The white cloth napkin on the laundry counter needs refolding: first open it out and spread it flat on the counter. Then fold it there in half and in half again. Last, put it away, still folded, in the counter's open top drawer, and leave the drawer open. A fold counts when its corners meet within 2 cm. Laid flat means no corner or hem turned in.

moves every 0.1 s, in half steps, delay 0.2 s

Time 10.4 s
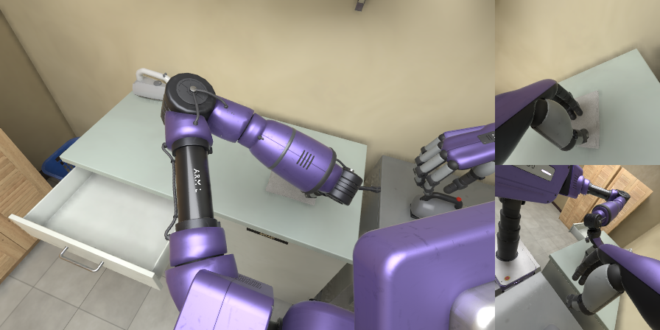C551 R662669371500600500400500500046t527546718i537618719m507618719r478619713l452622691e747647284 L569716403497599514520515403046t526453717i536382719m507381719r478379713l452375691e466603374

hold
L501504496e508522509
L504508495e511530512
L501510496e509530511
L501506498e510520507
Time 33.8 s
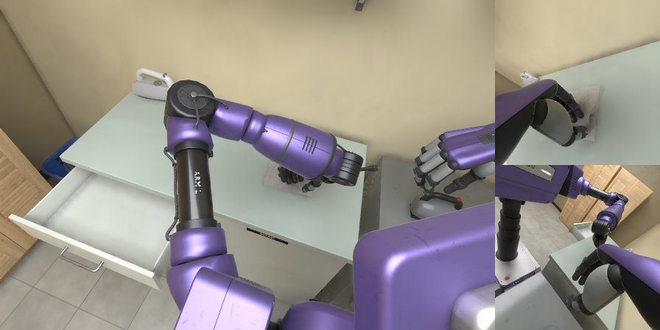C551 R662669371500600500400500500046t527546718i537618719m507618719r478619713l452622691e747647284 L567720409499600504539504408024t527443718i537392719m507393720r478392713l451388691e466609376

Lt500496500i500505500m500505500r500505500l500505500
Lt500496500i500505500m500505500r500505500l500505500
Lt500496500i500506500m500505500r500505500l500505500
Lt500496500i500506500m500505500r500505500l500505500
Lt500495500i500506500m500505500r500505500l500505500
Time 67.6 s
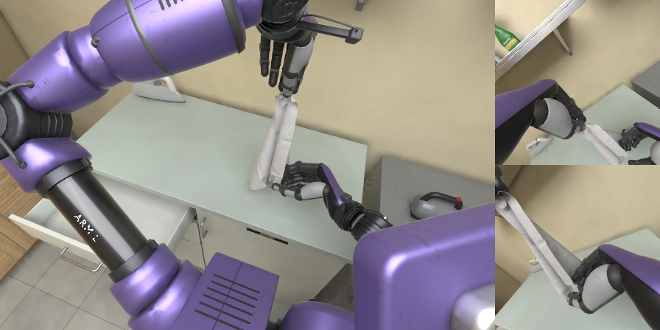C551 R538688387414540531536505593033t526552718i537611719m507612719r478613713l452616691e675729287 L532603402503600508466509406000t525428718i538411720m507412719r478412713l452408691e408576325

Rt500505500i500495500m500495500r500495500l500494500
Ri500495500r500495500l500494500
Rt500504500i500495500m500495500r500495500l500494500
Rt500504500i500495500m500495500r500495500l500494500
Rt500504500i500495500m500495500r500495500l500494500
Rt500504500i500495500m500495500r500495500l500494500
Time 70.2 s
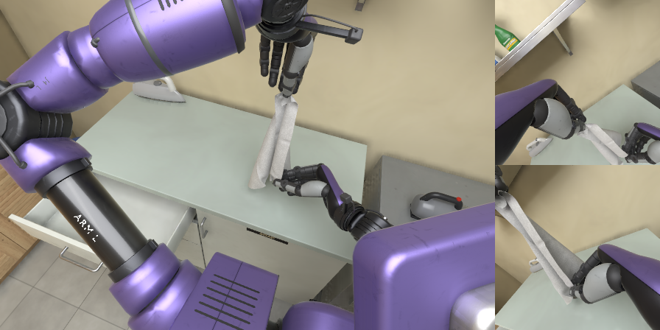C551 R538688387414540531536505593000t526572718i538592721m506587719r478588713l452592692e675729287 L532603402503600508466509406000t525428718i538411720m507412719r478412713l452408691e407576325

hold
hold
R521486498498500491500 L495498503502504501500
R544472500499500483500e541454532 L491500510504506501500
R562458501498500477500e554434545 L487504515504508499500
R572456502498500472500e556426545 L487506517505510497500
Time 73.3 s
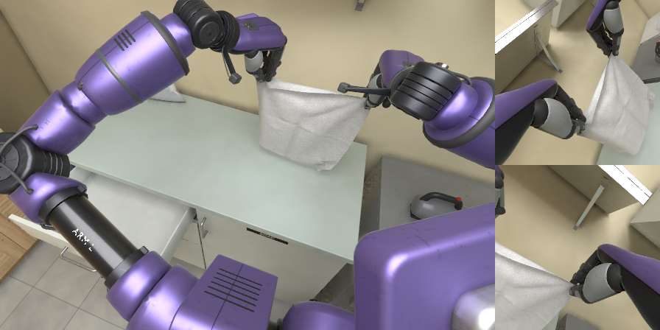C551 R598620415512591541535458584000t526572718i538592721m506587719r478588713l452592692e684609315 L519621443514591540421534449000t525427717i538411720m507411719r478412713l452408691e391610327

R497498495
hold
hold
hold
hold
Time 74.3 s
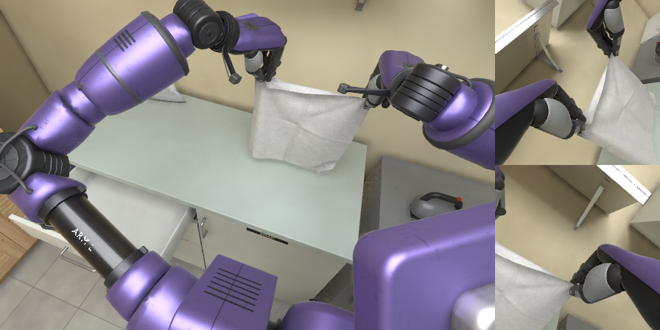C551 R598621415511591541535458584000t526572718i538592721m506587719r478588713l452592692e684609315 L519621443514591540421534449000t525427717i538411720m507411719r478412713l452408691e391610327

hold
hold
hold
hold
hold
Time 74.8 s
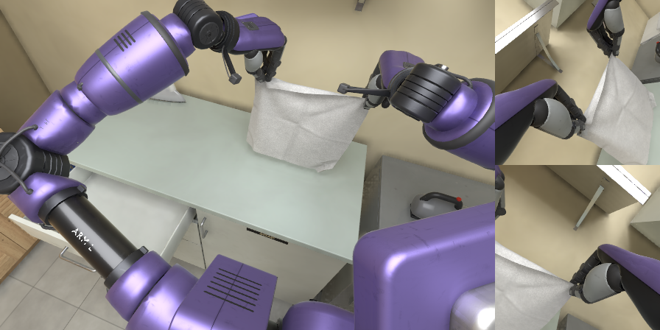C551 R598621415511591541535458584000t526572718i538592721m506587719r478588713l452592692e684609315 L519621443514591540421534449000t525427717i538411720m507411719r478412713l452408691e391610327

hold
hold
hold
hold
hold
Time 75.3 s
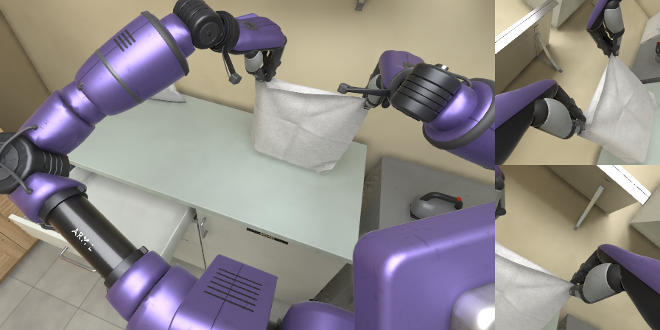C551 R598621415511591541535458584000t526572718i538592721m506587719r478588713l452592692e684609315 L519621443514591540421534449000t525427717i538411720m507411719r478412713l452408691e391610327

hold
hold
hold
hold
hold
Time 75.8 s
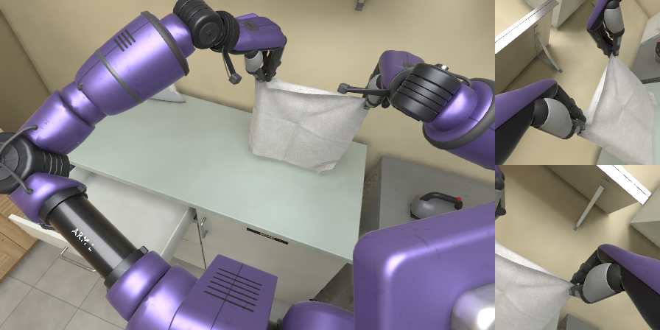C551 R598621415511591541535458584000t526572718i538592721m506587719r478588713l452592692e684609315 L519621443514591540421534449000t525427717i538411720m507411719r478412713l452408691e391610327

hold
hold
hold
hold
hold
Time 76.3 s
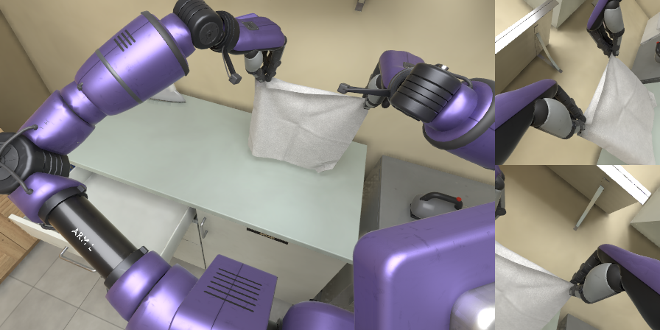C551 R598621415511591541535458584000t526572718i538592721m506587719r478588713l452592692e684609315 L519621443514591540421534449000t525427717i538411720m507411719r478412713l452408691e391610327

hold
hold
hold
hold
hold
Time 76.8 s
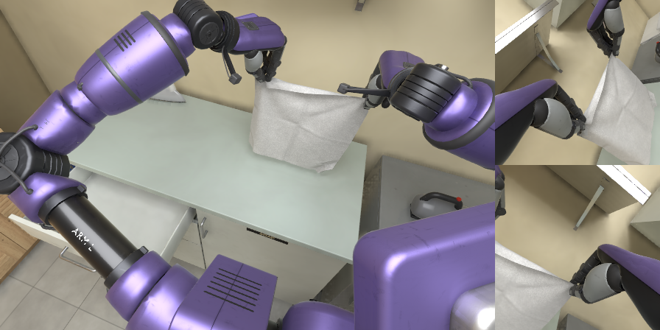C551 R598621415511591541535458584000t526572718i538592721m506587719r478588713l452592692e684609315 L519621443514591540421534449000t525427717i538411720m507411719r478412713l452408691e391610327

hold
hold
hold
hold
hold
hold
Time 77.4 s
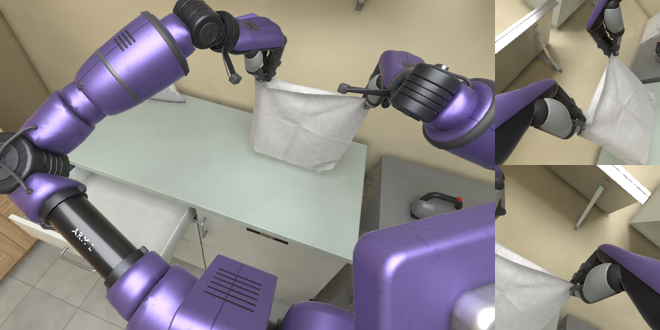C551 R598621415511591541535458584000t526572718i538592721m506587719r478588713l452592692e684609315 L519621443514591540421534449000t525427717i538411720m507411719r478412713l452408691e391610327

hold
hold
hold
hold
hold
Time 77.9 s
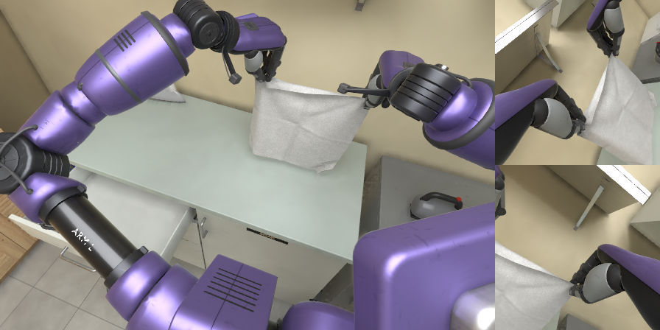C551 R598621415511591541535458584000t526572718i538592721m506587719r478588713l452592692e684609315 L519621443514591540421534449000t525427717i538411720m507411719r478412713l452408691e391610327

hold
hold
hold
hold
hold
hold
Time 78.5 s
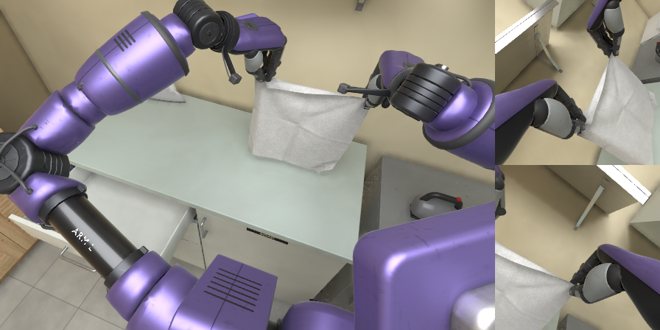C551 R598621415511591541535458584000t526572718i538592721m506587719r478588713l452592692e684609315 L519621443514591540421534449000t525427717i538411720m507411719r478412713l452408691e391610327

hold
hold
hold
hold
hold
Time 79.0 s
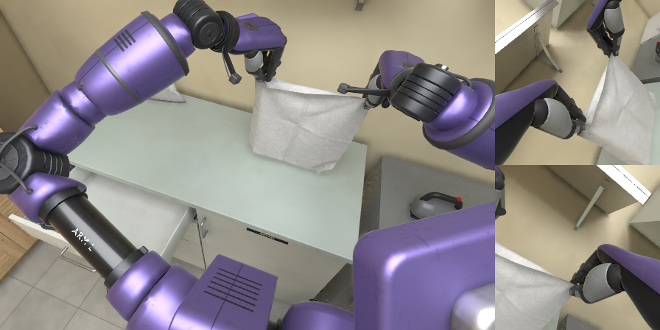C551 R598621415511591541535458584000t526572718i538592721m506587719r478588713l452592692e684609315 L519621443514591540421534449000t525427717i538411720m507411719r478412713l452408691e391610327

hold
hold
hold
hold
hold
hold
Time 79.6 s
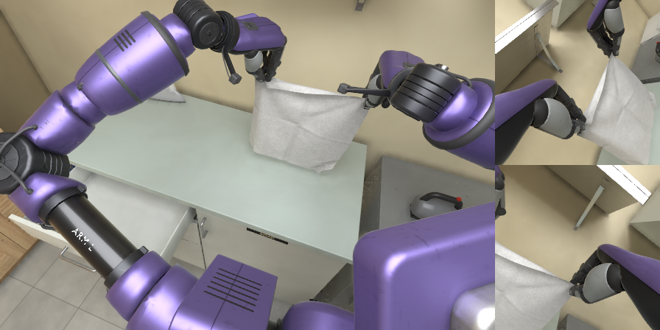C551 R598621415511591541535458584000t526572718i538592721m506587719r478588713l452592692e684609315 L519621443514591540421534449000t525427717i538411720m507411719r478412713l452408691e391610327

hold
hold
hold
hold
hold
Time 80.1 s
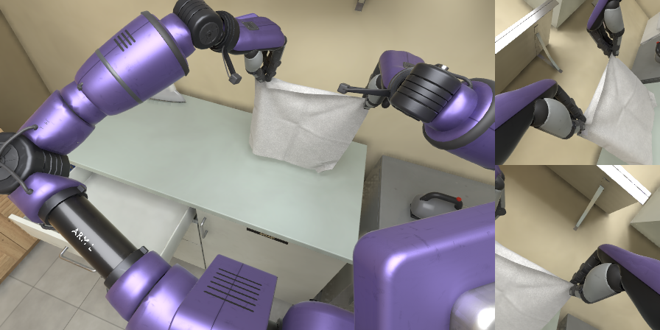C551 R598621415511591541535458584000t526572718i538592721m506587719r478588713l452592692e684609315 L519621443514591540421534449000t525427717i538411720m507411719r478412713l452408691e391610327

hold
hold
hold
hold
hold
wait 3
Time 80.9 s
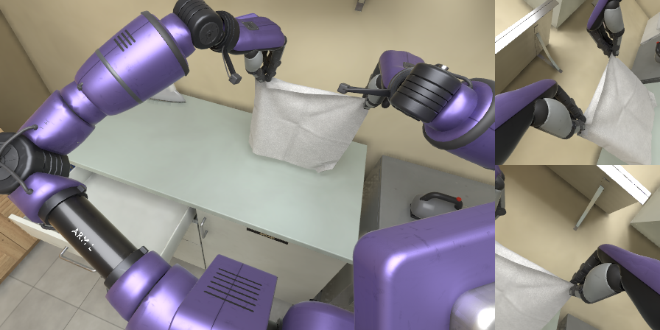C551 R598621415511591541535458584000t526572718i538592721m506587719r478588713l452592692e684609315 L519621443514591540421534449000t525427717i538411720m507411719r478412713l452408691e391610327

hold
hold
hold
hold
hold
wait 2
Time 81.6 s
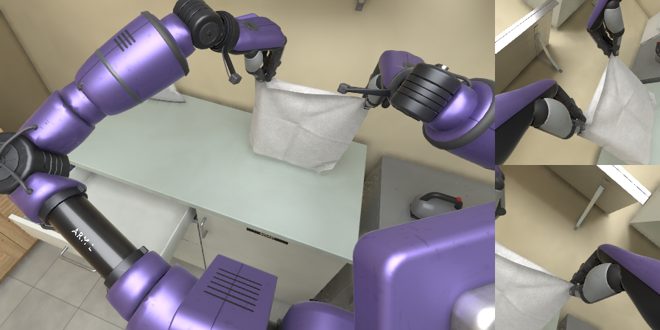C551 R598621415511591541535458584000t526572718i538592721m506587719r478588713l452592692e684609315 L519621443514591540421534449000t525427717i538411720m507411719r478412713l452408691e391610327

hold
hold
hold
hold
hold
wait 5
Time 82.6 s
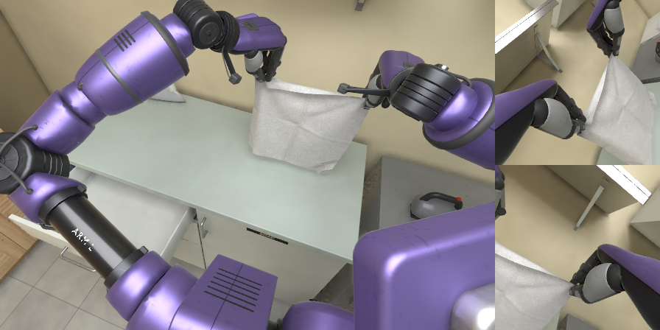C551 R598621415511591541535458584000t526572718i538592721m506587719r478588713l452592692e684609315 L519621443514591540421534449000t525427717i538411720m507411719r478412713l452408691e391610327

hold
hold
hold
hold
hold
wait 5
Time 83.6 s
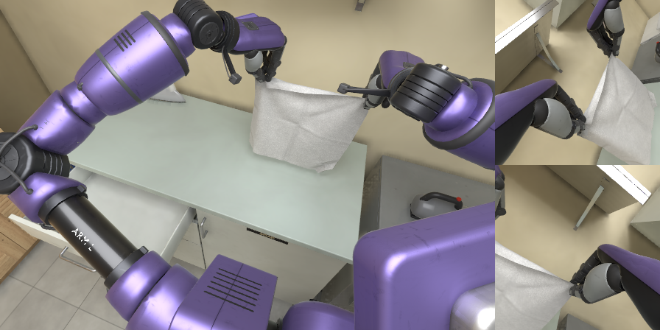C551 R598621415511591541535458584000t526572718i538592721m506587719r478588713l452592692e684609315 L519621443514591540421534449000t525427717i538411720m507411719r478412713l452408691e391610327

hold
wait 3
R509500519e510488495 L507500519502500499500
R519502543502502499500e510482493 L515502544
R528502562503502497500e507500498 L521508564502498499500
R530504569505500497500e503510503 L525510574505496497500
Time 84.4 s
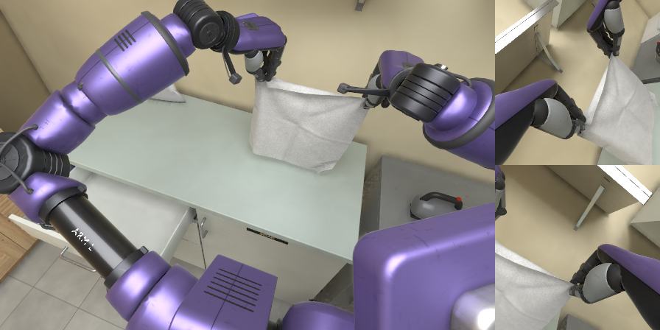C551 R598621417511590541535457583000t526572718i538592721m506587719r478588713l452592692e685607315 L519621445514590541421535450000t525427717i538411720m507411719r478412713l452408691e392609328

R530504569505500497500e505496497 L521510571507496496500
R525504557507500498500e505494497 L516510559508496494500
R513518520509500498500e512516503 L505524524
R500534485e521532506 L495538488
R487550457 L485550458
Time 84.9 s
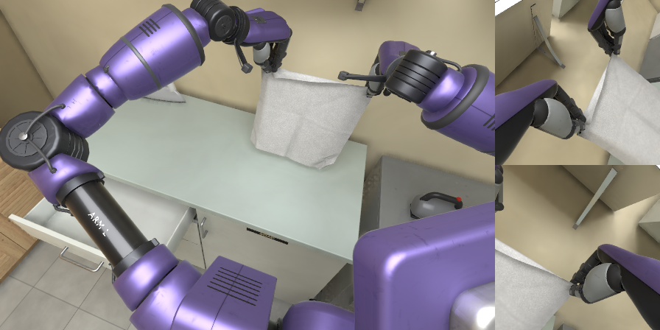C551 R607623435516590541535456583000t526572718i538592721m506587719r478588713l452592692e684602313 L526624463515590541422537448000t525427717i538411720m507411719r478412713l452408691e401604337

R482554445502500501500 L477554441502498499500
R478558440496500501500 L476556437496500501500
R480558440e502532509 L478556440489502503500
R480558440492502500500e500530508 L480558440486502504500
R480556438490502499500e497534510 L478558438486500504500
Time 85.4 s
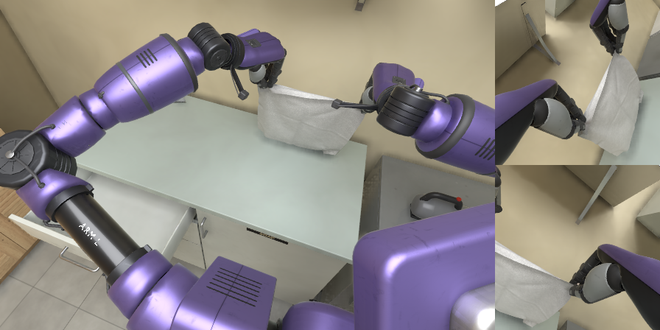C551 R603636425515588546535452581000t526572718i538592721m506587719r478588713l452592692e690609314 L522637455515589544424539448000t525427717i538411720m507411719r478412713l452408691e392613330

R478556438e497534510 L478556438486500504500
R478558438490500499500e499514504 L478558438486502506500
R480558440490500499500e496492499 L478558440486502506500
R480556438490502499500e492484498 L478558440486502506500
R478554438490502499500e490480497 L478556440486502504500
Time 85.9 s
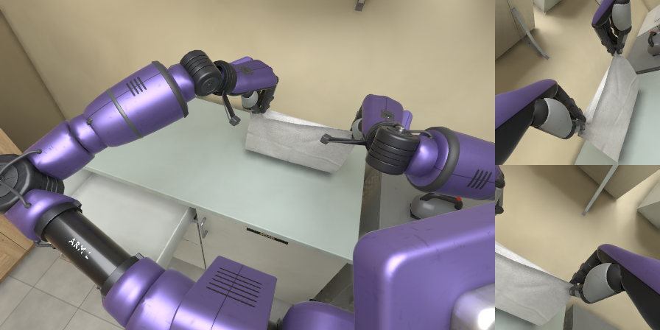C551 R597652409514589543535455582000t526572718i538592721m506587719r478588713l452592692e691613315 L517653439513592536423532445000t525427717i538411720m507411719r478412713l452408691e384623322

R478554438490500499500e488478497 L476556439486500504500
R480556438490500499500e486482498 L478558440486500504500
R478556438490502499500e480478498 L480556438486502506500
R478556440490502499500e480478498 L478558438486502506500
R478554438489500501500e484502504 L476556439486500506500m500508496
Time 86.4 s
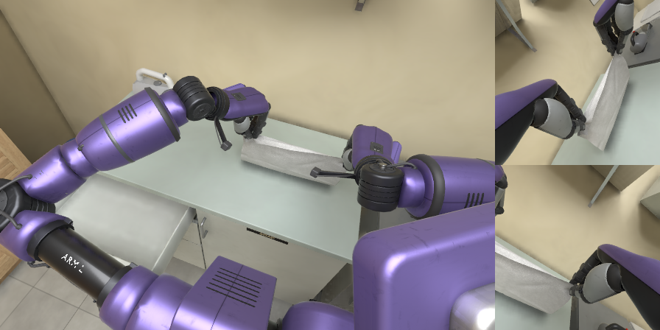C551 R592668393513591540536458583000t526572718i538592721m506587719r478588713l452592692e688606313 L511669422510596528422525442000t525427717i538411720m507411719r478412713l452408691e378634314

R478552438487500501500 L478556438486502504500
R480554438485500500500 L480554438484502506500
R478554438485500502500 L478552438481502507500
R478554438485500502500e492538512 L476550437481502507500
R478554438485500502500 L479550436483502508500
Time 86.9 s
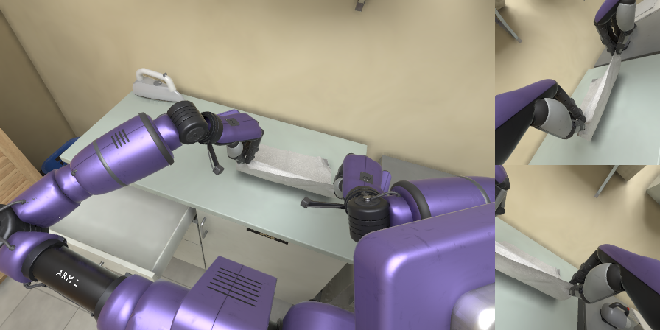C551 R586684376511593535536464586000t526572718i538592721m506587719r478588713l452592692e682606315 L505685406507598518421516441000t525427717i538411720m506411719r478412713l452408691e374644305

R478552438485500502500 L476550437483502508500
R478554438485500502500 L476552437482504505500
R478554438487500502500e493544510 L478552438482504505500
R478552438487500501500 L478552438483502508500e498488501
R478552438487500501500 L476550437483502508500e499484502
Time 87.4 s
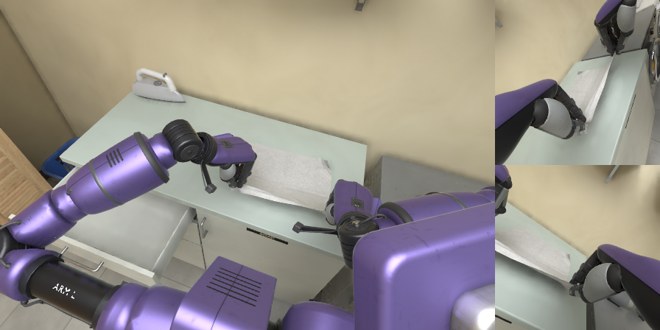C551 R580699359507597524538475589000t526572718i538592721m506587719r478588713l452592692e677616318 L499699389502600505420505441000t525427717i538411720m506411719r478412713l452408691e371653297

R480550440485500502500 L479548436483502508500e501492504
R480550440482500503500 L478546440483502508500
R482540447482500505500 L479540444481502507500
R486532454482500505500 L482532447481502507500
R490524464482500505500 L485524456484500506500e505488526
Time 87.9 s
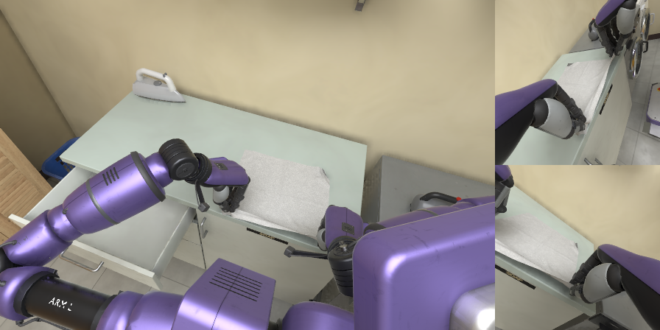C551 R574714343505599514538486591000t526572718i538592721m506587719r478588713l452592692e671626321 L493713372497600492419494442000t525427717i538411720m506411719r478412713l452408691e369659288

R491518474484500504500 L488518468488500505500e504488528
R494508486489500503500 L491508481493500504500e507480535
hold
hold
hold
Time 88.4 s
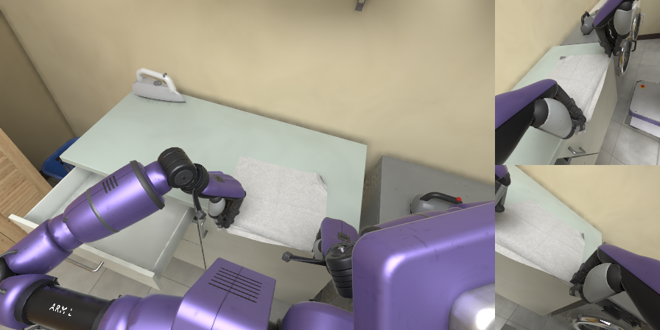C551 R571720334500600501539499592000t526572718i538592721m506587719r478588713l452592692e671634322 L489720362494598481419484443000t525427717i538411720m506411719r478412713l452408691e369663285

hold
hold
R501498496
R503498497
hold
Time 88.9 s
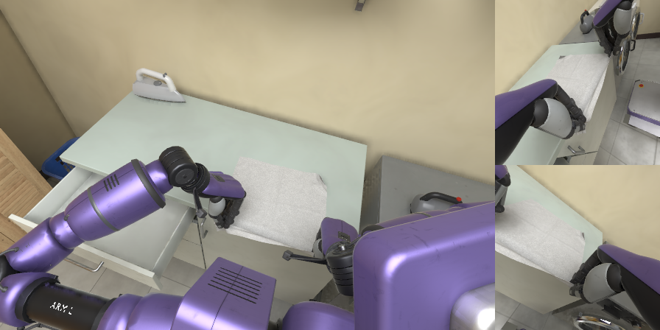C551 R571720334500600500539500592000t526572718i538592721m506587719r478588713l452592692e672634322 L489719362493598481419483444000t525427717i538411720m506411719r478412713l452408691e370663286

R501498498
hold
hold
hold
hold
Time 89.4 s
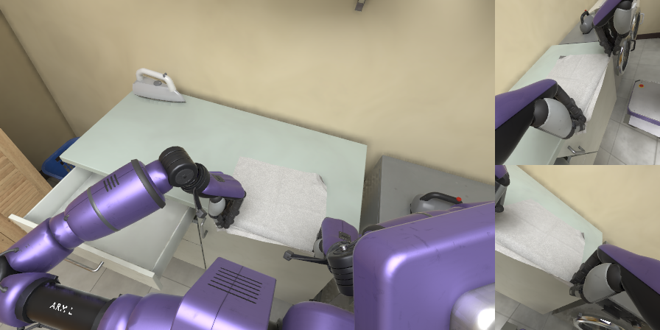C551 R571720334500600500539500592000t526572718i538592721m506587719r478588713l452592692e672634322 L489719362493598481419483444000t525427717i538411720m506411719r478412713l452408691e370663286

hold
hold
hold
hold
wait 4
Rt503526490i498482493m501494497 Lt504475491i498515495
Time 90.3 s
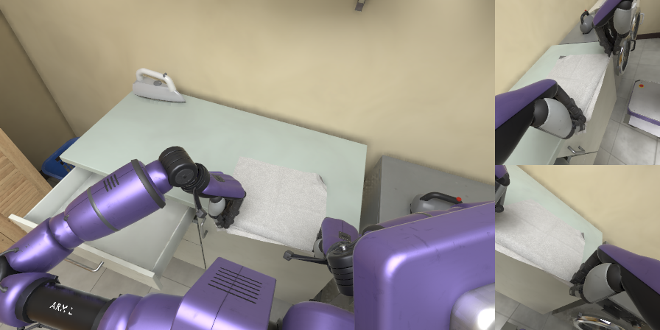C551 R571720334500600500539500592000t526572718i538592721m506587719r478588713l452592692e672634322 L489719362493598481419483444000t525427717i538411720m506411719r478412713l452408691e370663286

Rt502514494i498492497m501503499r499507500l499507500 Lt503487495i499501499m501499498r500493501l499493501
Rt501493498i499509499m501513500r500516500l499516500 Lt501510500i499489500m501487500r500484500l500488500
Rt500480500i499516500m500522501r500524501l500522500 Lt503511500i499483499m500476502r500476501l500480500
Rt501477501i500519499m500520501r501516500l501515500 Lt501523501i500481499m500480500r500485499l501488499
Rt500484501m500512500r500508500l501509499 Lt500516501m500490500r500491500l500489500
Rt500496500i500505499r500502499 Li500494500m500498499r500496500l500494500
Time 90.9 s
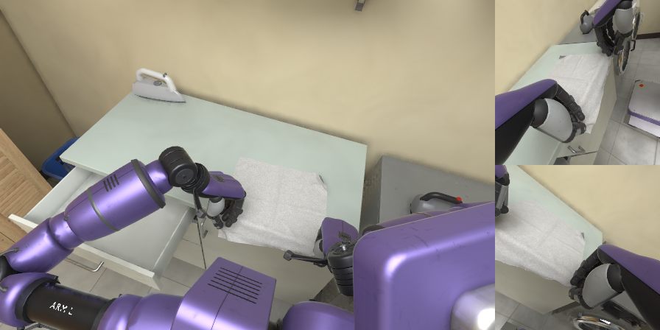C551 R571720334500600500539500592018t527560717i537604720m507605719r478609714l451611692e672634322 L489719362493598481419483444014t527435717i537398719m507393720r478392713l452391691e370663286

Rl500502500 Lr500498500
hold
hold
hold
R499494498 L499494498
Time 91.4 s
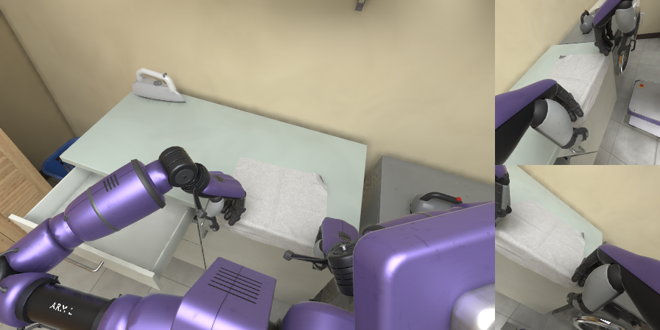C551 R571720334500600500539500592035t527552717i537612719m507612719r478613712l452617691e672634322 L489719362493598481419483444034t526449718i537389719m507388719r478387713l452383691e370663286

R499472496e514474496 L499472496
R499446496e515430490 L499446496e502468536
R499436510500498500500e519414485 L502436509502496501500
R503438534e529408479 L508438531504492499500
R508458565498498499500e538442482 L516460559509486498500
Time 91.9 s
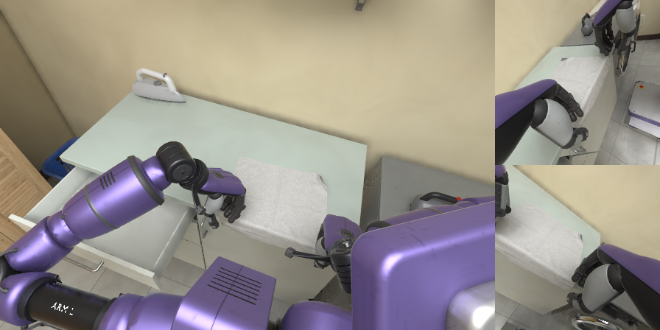C551 R571713334500600501539500592035t527552717i537612719m507612719r478613712l452617691e672627321 L489712362494598482419484443034t526449718i537388719m507388719r478387713l452383691e370663286

R512470589500496500500e553482488 L520474583513482498500
R516476598499496502500e554504493 L524480592516478496500
R518478599501496502500e551526498 L525480593518478497500
R516482598503496503500e544534500 L525484593520478497500
R514490598 L523488594520476495500
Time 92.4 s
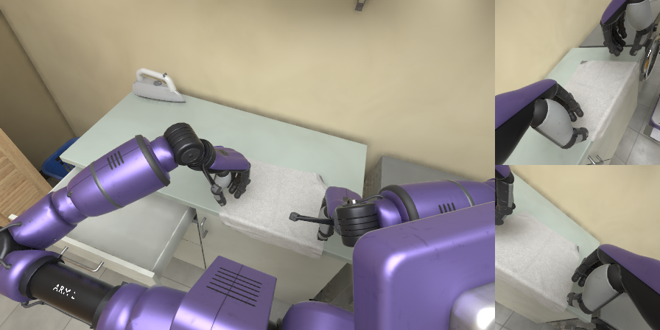C551 R574703354501600498536501593035t527552717i537612719m507612719r478613712l452617691e678611317 L494703382497599489430490430034t526449718i537388719m507388719r478387713l452383691e371652297

R508502594508498502500 L523500594516476496500
R504514587 L525512593511478497500
R502524586 L527524595509476496500
R503530584e502572513 L525526595509476496500
R501528577e501574513 L523524588509478498500e554448582
